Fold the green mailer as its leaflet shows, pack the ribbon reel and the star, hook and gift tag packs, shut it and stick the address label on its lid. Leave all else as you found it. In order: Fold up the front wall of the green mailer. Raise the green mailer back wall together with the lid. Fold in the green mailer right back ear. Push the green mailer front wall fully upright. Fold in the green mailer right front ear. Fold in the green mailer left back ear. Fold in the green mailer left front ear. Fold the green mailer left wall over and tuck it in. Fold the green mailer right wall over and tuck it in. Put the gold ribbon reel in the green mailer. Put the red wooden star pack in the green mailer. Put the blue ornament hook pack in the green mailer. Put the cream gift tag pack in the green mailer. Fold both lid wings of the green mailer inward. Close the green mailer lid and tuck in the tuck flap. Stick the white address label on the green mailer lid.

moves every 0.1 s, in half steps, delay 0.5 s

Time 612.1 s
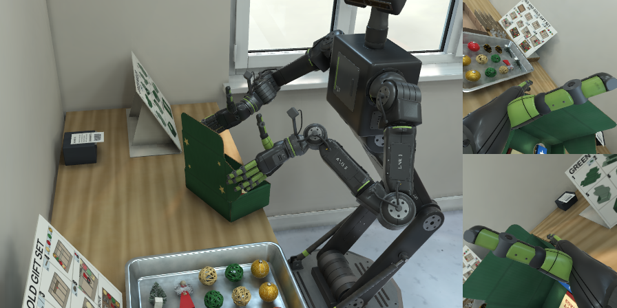C530 R499688611478533408409527531096t622502532i526641599m506642612r482644598l462623585e541690719 L514686575421532552545473585096t622499532i526359599m506359614r483355597l461375583e617698529

L483498493l500499499
L483498493500502500500l503502503
L482498496500504500500r499500501l505503505
L482498496l504503505e490490494
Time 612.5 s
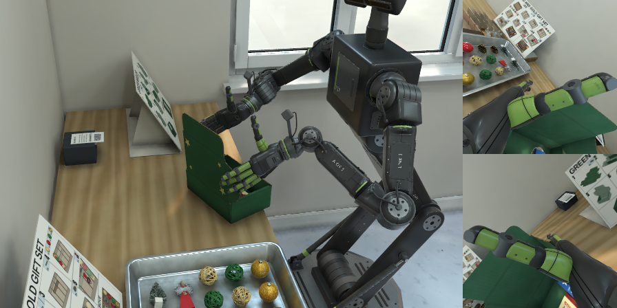C530 R499687611479532408409527531096t622502532i526641599m506642613r482644598l462623585e541690719 L511687572422532554547473584096t622499532i526359599m506359614r483355597l461375583e616696528

L481498494500504500500r499502502l502502503
L480498496500504500500r500504504
L480498496501504502500r501500500l499499499
L486498498r501500499l496497495
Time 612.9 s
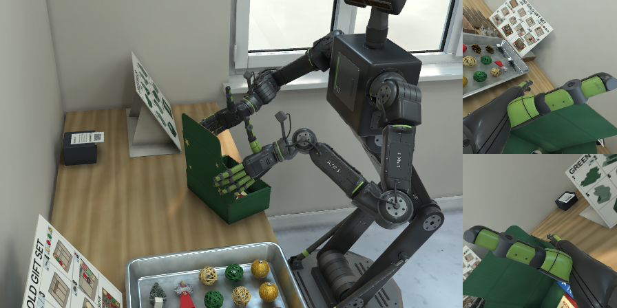C530 R499688611478533408409527531096t622502532i526641599m506642613r482644598l462623585e541690719 L506687570424533556549473583096t622499532i526359599m506359614r483355597l458373580e614695527

L490498498r501499499l495497495
Lr500500499l496497495
Lr500499499l501498498
Ll503500500
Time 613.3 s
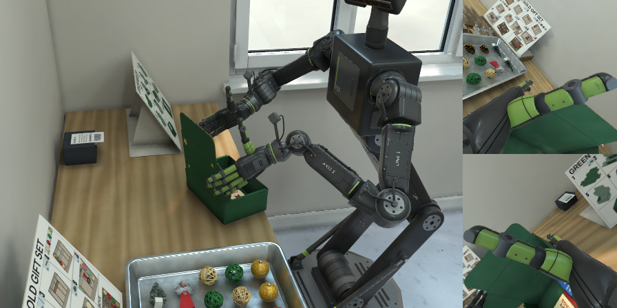C530 R499688611478533408409527531096t622502532i526641599m506642612r482644598l462623585e542690719 L502687569425533558551473582096t622499532i526359599m506359614r482356599l462376585e611693526

Ll504502503
Ll503503504
hold
R501498506500496500500 L503496501r500500501
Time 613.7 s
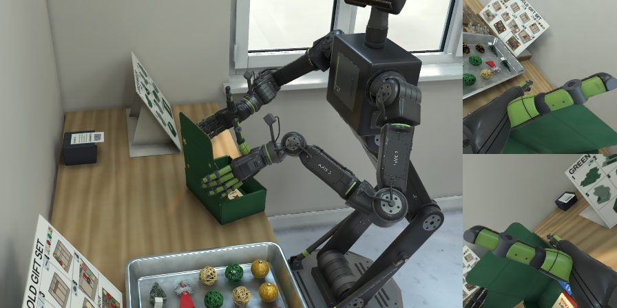C530 R499688611478533408409527531096t622502532i526641599m506642612r482644598l462623585e542690719 L499687568426532559552473581096t622499532i526359599m506359614r483356598l457374581e610693527

R500498513500492500500 L505492497l500501502
R497496521498486501500 L507492496500498500500l499502502
R495496530498482501500 L509496496500494500500r500500499l499501501
R490496534500484500500 L511498495498490501500r500498497l500500499
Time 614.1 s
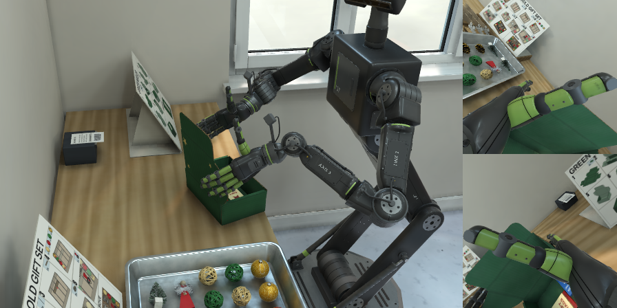C530 R499688611478533408409527531096t622502532i526641599m506642612r482644598l462623585e542690719 L499687568426532559552473581096t622499532i526359599m506359614r482355597l461375583e610693527

R488498529499490498500 L513500498498490501500r499496494
R483498520 L513502500500490500500r499496494l501499499
R479498513500498500500 L513504498500490500500r500497496
R476498505 L512504496500490500500r500498497
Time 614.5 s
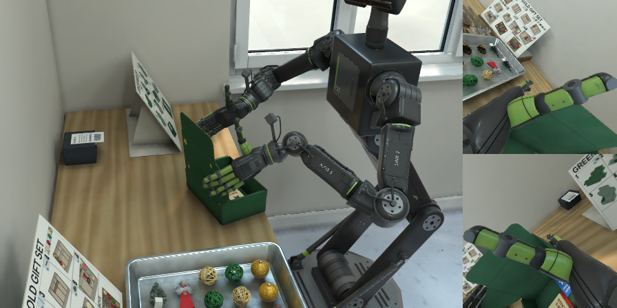C530 R499687613484532407407527525096t622502532i526641599m506642612r482644598l462623585e542687724 L500686567425532558552473581096t622499532i526359599m506359614r482355598l461377585e611693526

R476498496 L512504496500490500500
R477500489 L514504497500490500500
R480500488 L514504497500490500500e504506503
R480500488 L513504498500490500500
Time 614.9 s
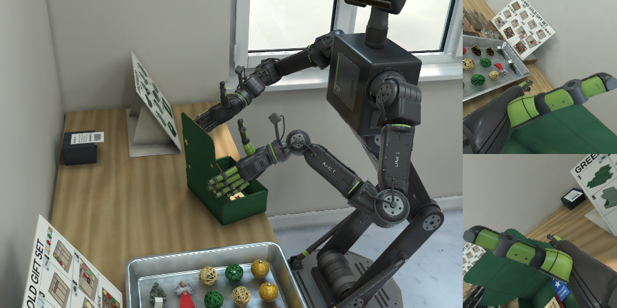C530 R495687619492532406406528518096t622502532i526641599m506641614r482644598l462623585e543683731 L502686566421532552545473585096t622499532i526359599m506359614r482354597l462377584e612695528

R479500486e487494482 L513502503500490500500
R485500483 L510502511499492498500
R496500479 L506500517
R506500477 L503498519
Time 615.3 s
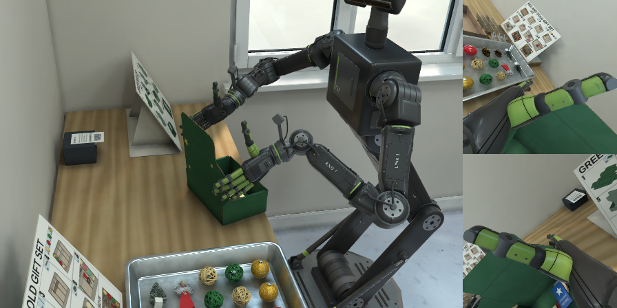C530 R490688618492532406405528517096t622502532i526641599m506640614r482644598l462623585e542681730 L505688565417532546538473588096t622499532i526359599m506359614r482355598l462377585e613698530

R511498477 L501496515
R514496475 L501498511
R515498477l498499501
R514498479l497499501
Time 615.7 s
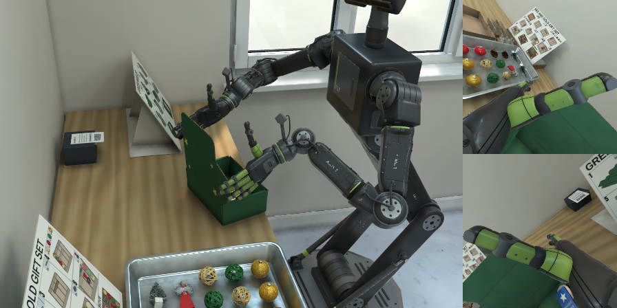C530 R486688615492532406405528517096t622502532i526641599m506640614r482644598l462623585e539681726 L506689566415533540532473591096t622499532i526359599m506359614r482355598l462377585e613699532

R512498483l496498502
R508498489l496498502
Rl498498502
Rl500500499
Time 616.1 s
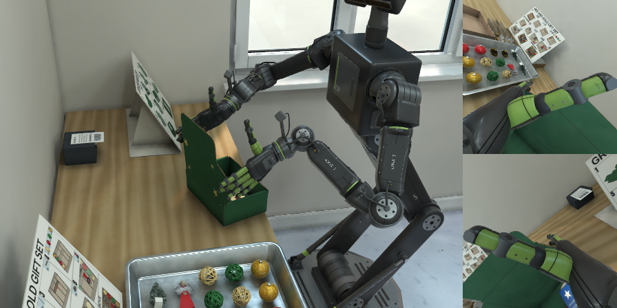C530 R488688609492532406405528517096t622502532i526641599m506640614r482644598l462624585e538683721 L506689569415533540532473591096t622499532i526359599m506359613r482355598l462377585e611701534

Rl503504495
Rl505505494
Rl505503497
Rl502499501
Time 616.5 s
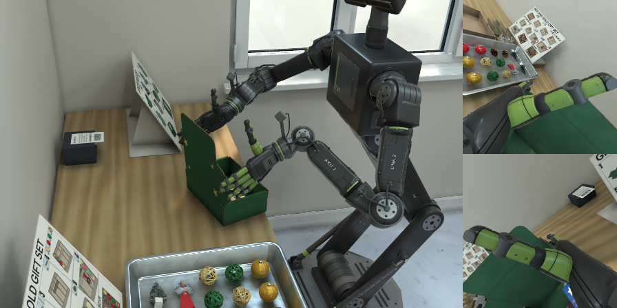C530 R489688606492532406405527518096t622502532i526641599m506640614r482644598l457622586e538685718 L506689568415533540532473591096t622499532i526359599m506359613r482355598l462377585e611701534

Rl500498503 L502498504
Rl499498503 L504498507
L503498510
L503498510
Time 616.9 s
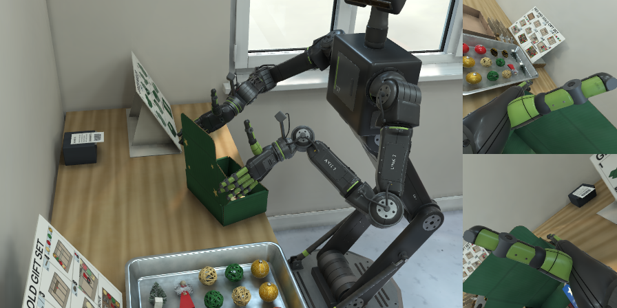C530 R489688606492532406405527517096t622502532i526641599m506640614r482644598l461626582e538685718 L506689568415533540532473591096t622499532i526359599m506359613r482355598l462377585e611701534

Rl499499501 L503496510
Rl498498502 L503496510501500502500
Rl497498501 L503498510
Rl496498501 L503498510
